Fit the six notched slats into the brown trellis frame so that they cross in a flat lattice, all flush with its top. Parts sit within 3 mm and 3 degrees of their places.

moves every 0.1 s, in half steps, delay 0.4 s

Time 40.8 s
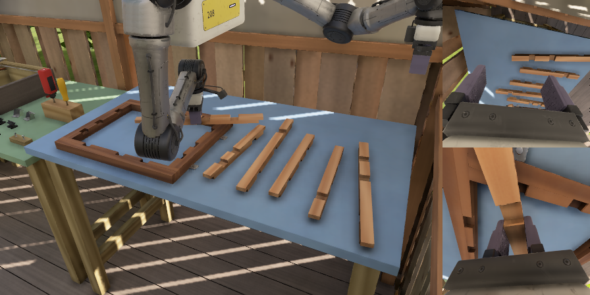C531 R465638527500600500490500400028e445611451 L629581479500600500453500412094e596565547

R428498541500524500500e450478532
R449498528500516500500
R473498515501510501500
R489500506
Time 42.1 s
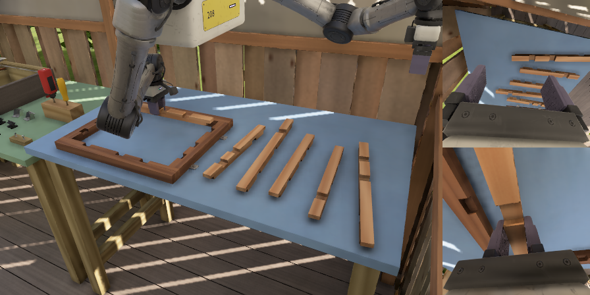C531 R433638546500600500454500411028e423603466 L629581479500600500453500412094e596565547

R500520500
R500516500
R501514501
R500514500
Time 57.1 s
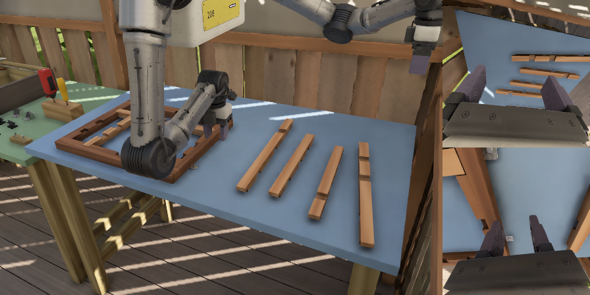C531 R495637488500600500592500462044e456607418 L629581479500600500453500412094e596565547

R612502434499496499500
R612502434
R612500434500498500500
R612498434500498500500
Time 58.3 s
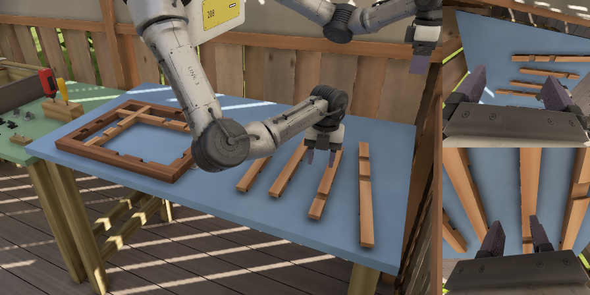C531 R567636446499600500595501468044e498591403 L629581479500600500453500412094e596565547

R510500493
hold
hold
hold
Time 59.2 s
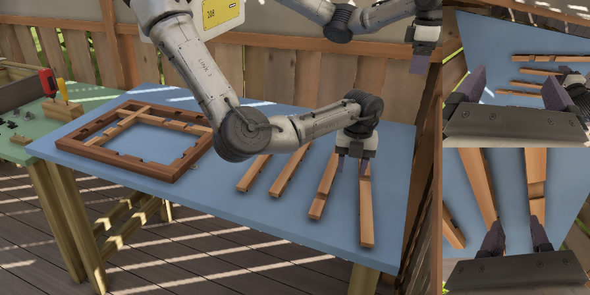C531 R580637439500600500595500469044e506587404 L629581479500600500453500412094e596565547

R528528492
R514534494
R506536497
R500534500
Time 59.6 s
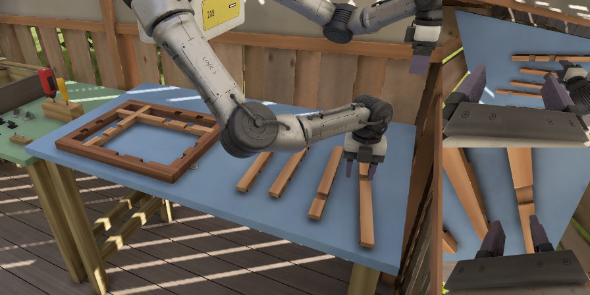C531 R587640437500600500595500469044e512585408 L629581479500600500453500412094e596565547

R499528501500500500460
R499520501500500500460
R500512500500500500460
R500506500500500500463
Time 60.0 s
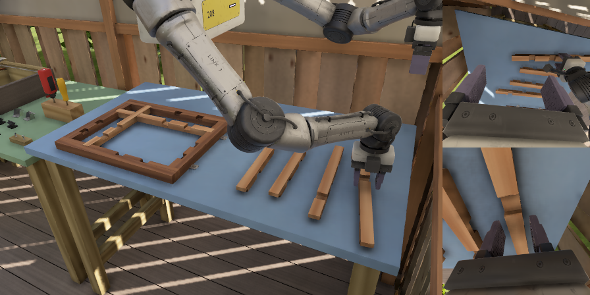C531 R590647436499600500595500469044e513585412 L629581479500600500453500412094e596565547

hold
hold
hold
hold
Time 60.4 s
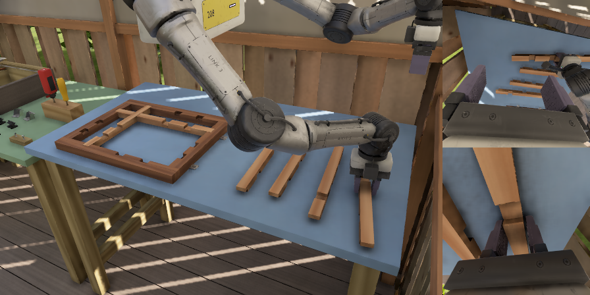C531 R590651436499600500595501469028e514586413 L629581479500600500453500412094e596565547

hold
R500490500
R499474501
R500452500
R501440499
R501448499
R500464500
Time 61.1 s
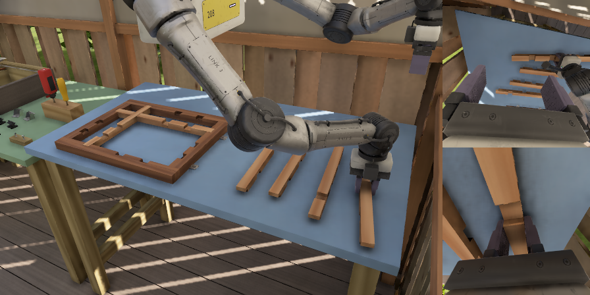C531 R590650436499600500595501469028e513586412 L629581479500600500453500412094e596565547

R500482500
hold
hold
hold
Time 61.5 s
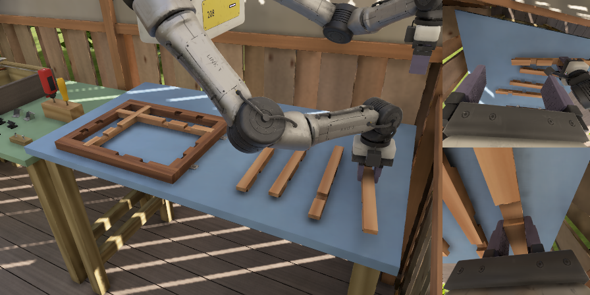C531 R590639436500600500595500469028e513584408 L629581479500600500453500412094e596565547

R490500507500502500500
R477500514500506500500
R457502522500512500500
R439502529500518500500
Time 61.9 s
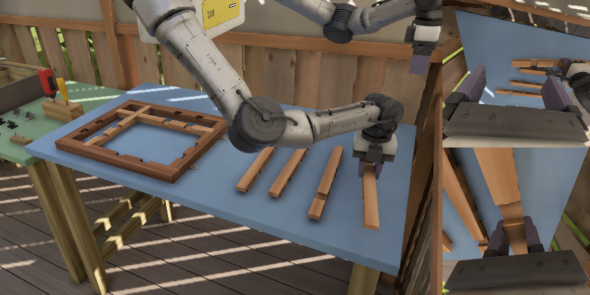C531 R590638436499600500595501469028e513583408 L629581479500600500453500412094e596565547

R418502542500524500500
R399502549500530500500
R391500555501532501500
R392498556501532501500
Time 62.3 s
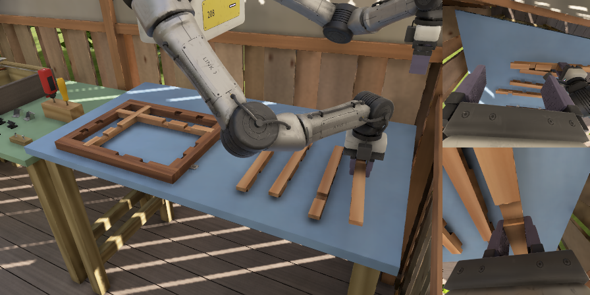C531 R581638440500600500592500461027e507588407 L629581479500600500453500412094e596565547

R392498556500532500500
R388498557500534500500
R384502556501534501500
R382506557501532501500
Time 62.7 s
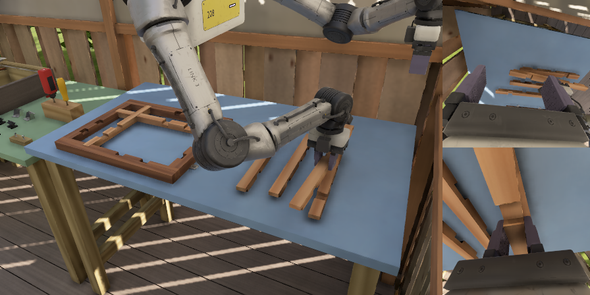C531 R559638451500600500581500441027e490596407 L629581479500600500453500412094e596565547

R382504557500532500500
R384500559500532500500
R385498557500532503500
R388498557500532503500
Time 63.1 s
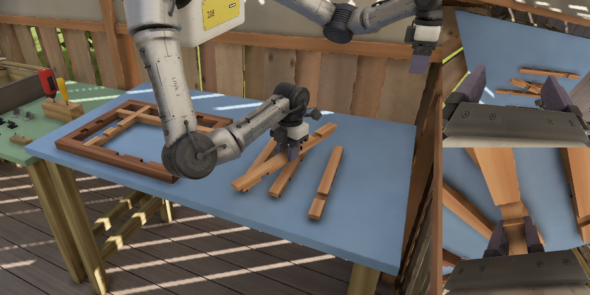C531 R535638463500600500564500423027e472603412 L629581479500600500453500412094e596565547

R389498559500534500500
R389498562500534500500
R387498562500532500500
R387498562500532500500
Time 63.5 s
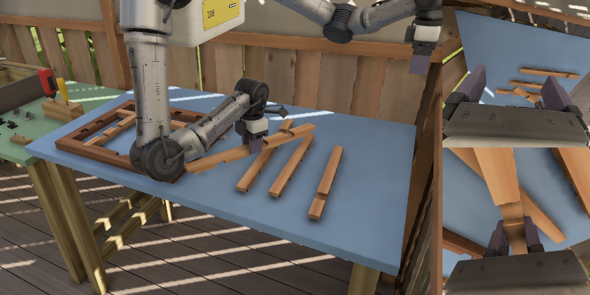C531 R510638475500600500543500410027e452607420 L629581479500600500453500412094e596565547

R388498560501532501500e408478538
R388498560501532501500e412472533
R389498559500532500500e412464533
R387498559500532500500e412458533
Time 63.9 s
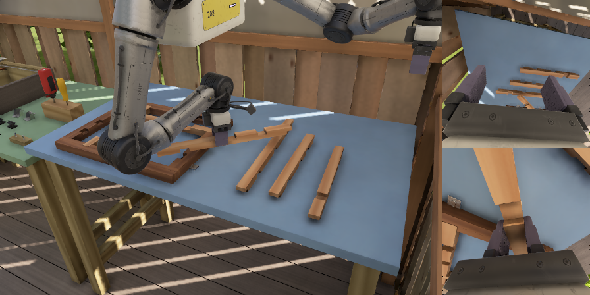C531 R486638488500600500519500402027e430605430 L629581479500600500453500412094e596565547

R389498559501532501500e419454532
R389498559501532501500e425452529
R388500557500532500500e432450528
R387502556500532500500e438450528
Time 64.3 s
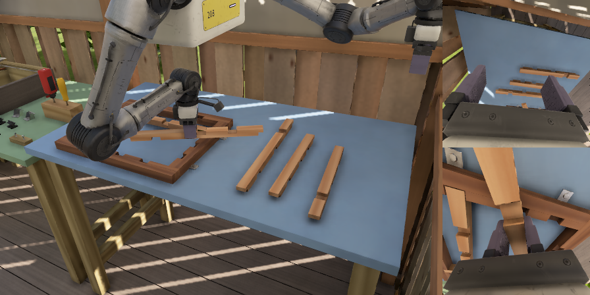C531 R462637501500600500494500400027e411598437 L629581479500600500453500412094e596565547

R395500553501530501500e446452525
R406498548501526501500e457460525
R428500538500520500500e470470521
R449502528500514500500e482480515
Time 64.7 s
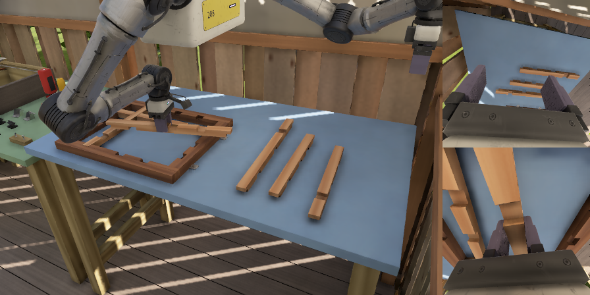C531 R438637513501600500470500405027e396587443 L629581479500600500453500412094e596565547

R472502514501508501500
R489502506501504501500
hold
hold
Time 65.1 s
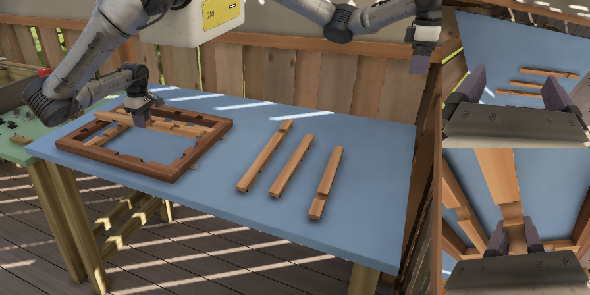C531 R422638522500600500455500411027e389580448 L629581479500600500453500412094e596565547

hold
R500510497499500499500
R500520497
R501526499
R500528500
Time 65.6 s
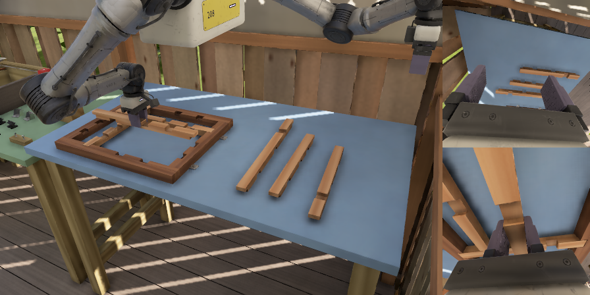C531 R420638523500600501454501411027e389580448 L629581479500600500453500412094e596565547

R497526500
R497520500
R500516500
R501514501
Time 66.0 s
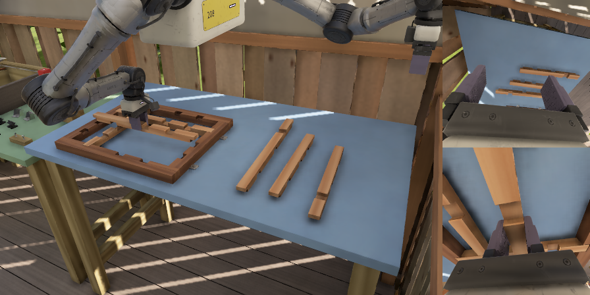C531 R420642522500600500453500411027e390581448 L629581479500600500453500412094e596565547

R503514500
R501514499
R501514501
R501512501
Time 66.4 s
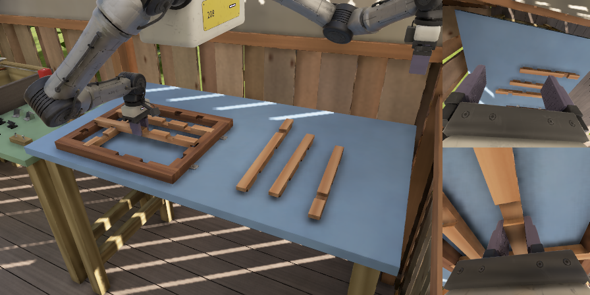C531 R420647522500600500454500411027e391582448 L629581479500600500453500412094e596565547

hold
hold
R501506499500500500517
hold
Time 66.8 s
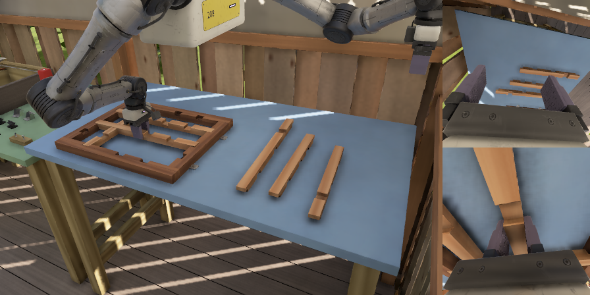C531 R420650522500600500453500411027e392583448 L629581479500600500453500412094e596565547

hold
hold
hold
hold
hold
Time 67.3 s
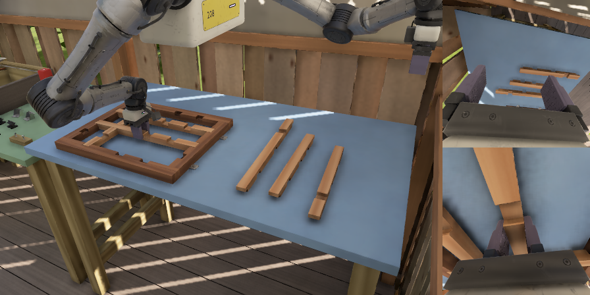C531 R420650522500600500453500411035e392583448 L629581479500600500453500412094e596565547

hold
R500492500
R500480500e499498496
R500464500e493494496
R506452497e490488496
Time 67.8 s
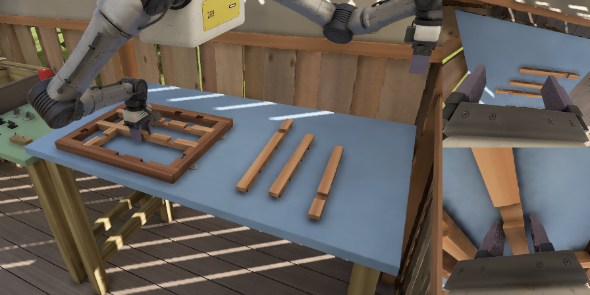C531 R420650522500600500453500412044e392583448 L629581479500600500453500412094e596565547

R520448492500494500500e492490494
R537454483499488499500e501500490
R561470471499480499500e517518486
R582486461500474500500e533534482
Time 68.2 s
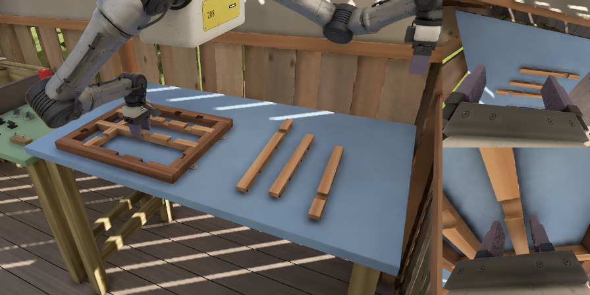C531 R421643522500600501453500412044e391582447 L629581479500600500453500412094e596565547

R604498451500466500500e550548479
R613502447500462500500e564554476
R618502445500460500500e574556475
R621502446500460500500e581554476
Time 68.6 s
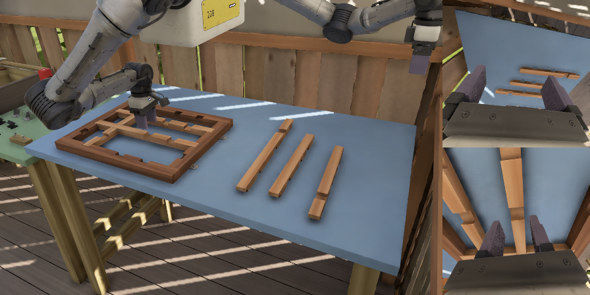C531 R433636516500600500466500406044e394585444 L629581479500600500453500412094e596565547

R621500446499462499500e588552478
R619498447499462499500e593548475
R618500445500460500500e601544471
R619502444500460500500e606536465
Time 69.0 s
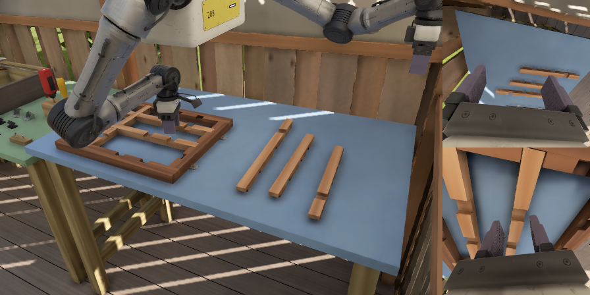C531 R458637505500600501495501400044e409596439 L629581479500600500453500412094e596565547

R622502444500460500500
R622500444500462500500
R621498443500462500500
R619498441500460500500
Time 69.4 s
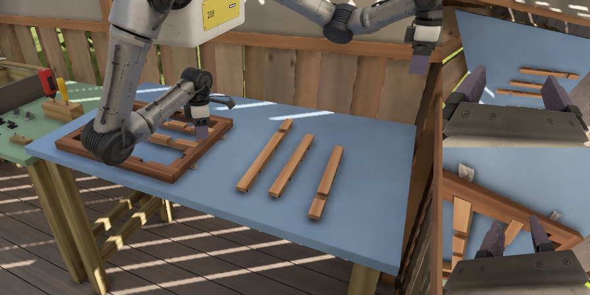C531 R483636493500600501524500403044e430606433 L629581479500600500453500412094e596566547

R619498441500460500500
R621498443499460499500
R619498444499462499500
R619500441500462500500
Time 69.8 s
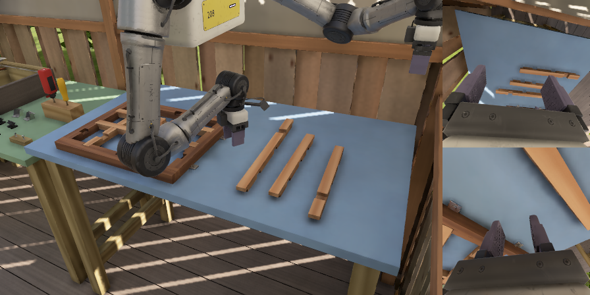C531 R509636481500600501551501414044e453609424 L629581479500600500453500412094e596565547

R618502443500462500500
R612500445501464499500
R595502454501468499500
R575502462500474500500
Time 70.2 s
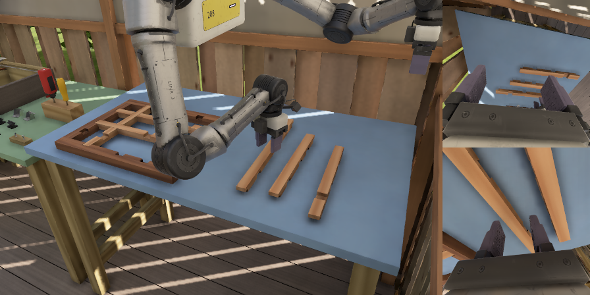C531 R535636469499600500574500433044e474605415 L629581479500600500453500412094e596565547

R551502475499482499500
R531500486499490499500
R514500494
hold
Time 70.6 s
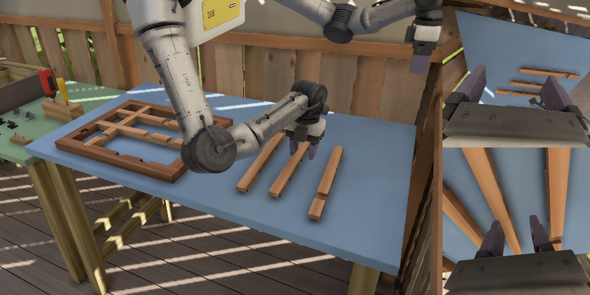C531 R556637459499600500588501452044e490598410 L629581479500600500453500412094e596565547

hold
hold
R510504496
R521510490
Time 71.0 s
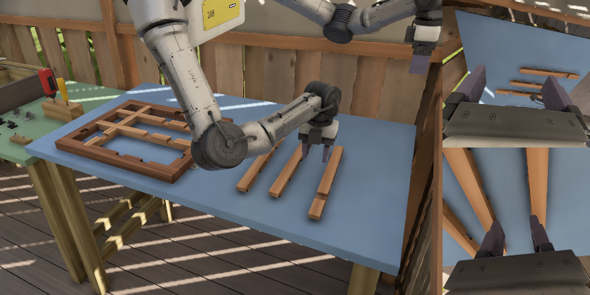C531 R560637457500600500590500456044e493597410 L629581479500600500453500412094e596565547

R535514485
R541520482
R537526483
R526530486
R514532492
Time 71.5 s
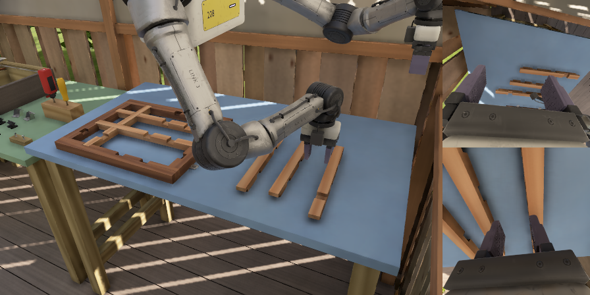C531 R563638455500600500590500456044e496596410 L629581479500600500453500412094e596565547

R504534496
R499532499
R497528500500498500460
R500520500501498499460
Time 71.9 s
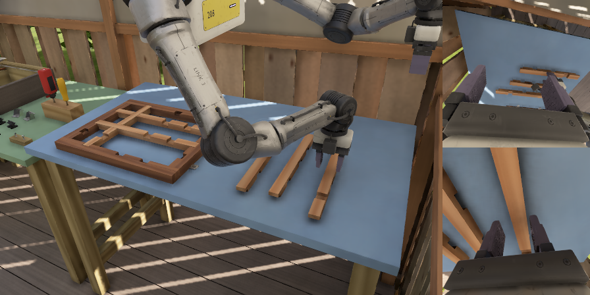C531 R570644452500600500590500456044e499595412 L629581479500600500453500412094e596565547

R501512501500500500460
hold
R500502500500500500460
R500500500500500500466
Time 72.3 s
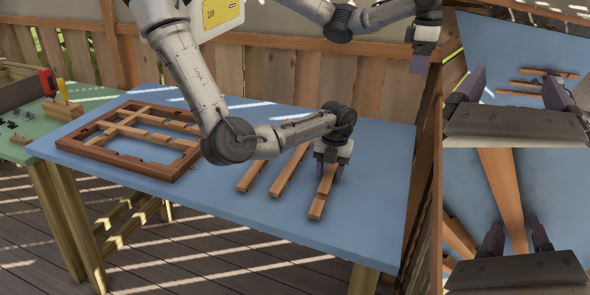C531 R570650452500600500590500457044e498596413 L629581479500600500453500412094e596565547

hold
hold
hold
hold
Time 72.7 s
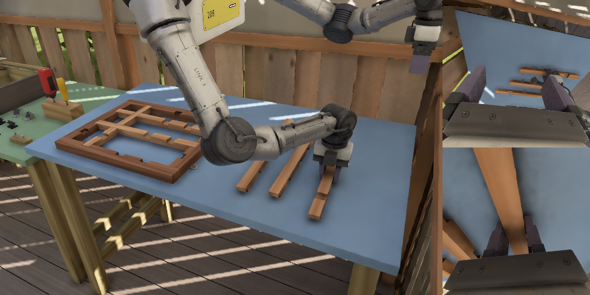C531 R570651452500600500590500457028e498596413 L629581479500600500453500412094e596565547

R500488500
R500474500
R501454501
R503442500
R503448500
R501466499
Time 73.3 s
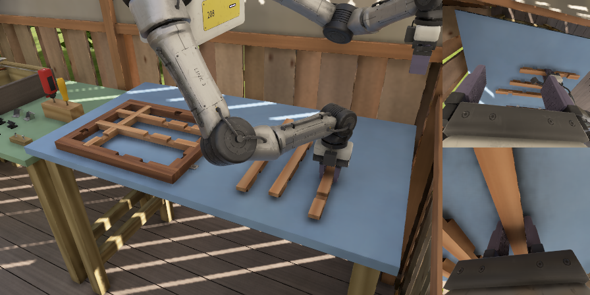C531 R570650452500600500590500457028e499596413 L629581479500600500453500412094e596565547

R500484500500500500500
hold
hold
hold
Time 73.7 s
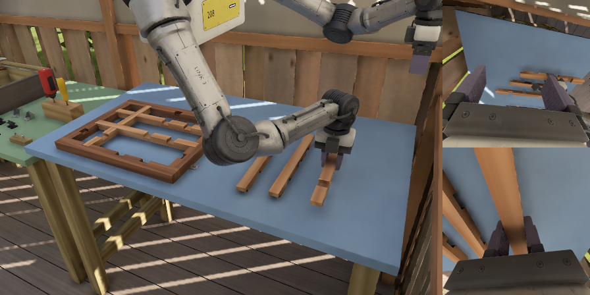C531 R571639452500600500590500457028e500594410 L629581479500600500453500412094e596565547

R490500504
R476500513
R455500525
R436500535
